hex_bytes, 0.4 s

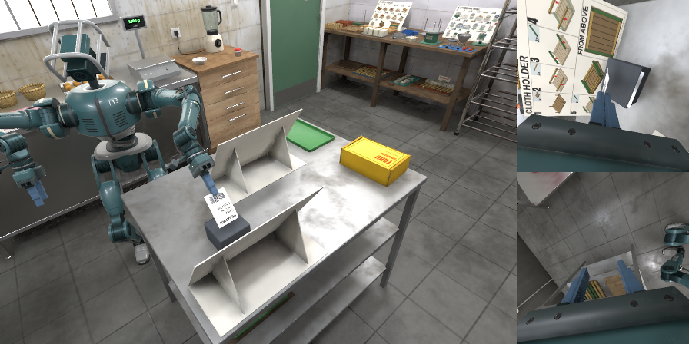R -809 654 777, 11 97 -22, -42 25 87, 52. L -186 628 741, 43 71 -56, -44 70 56, 0. Base. Camera 1634, -4 60 80, 100 6 0

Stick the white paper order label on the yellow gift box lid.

8008008008008008008727D06916707FE83D83DFFF800800800
